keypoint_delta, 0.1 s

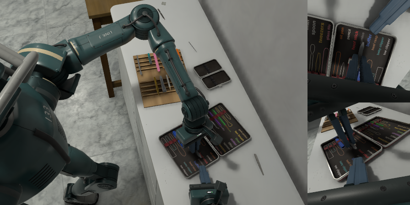R 167 929 321, -4 39 92, 100 -1 5, 0. L 144 920 396, 10 98 -16, -85 0 -52, 7. Base. Camera 1747, 1 85 53, 100 -1 0

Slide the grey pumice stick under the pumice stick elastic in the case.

R500504500494503499503503500 L500504501507500504495500497 B500500500
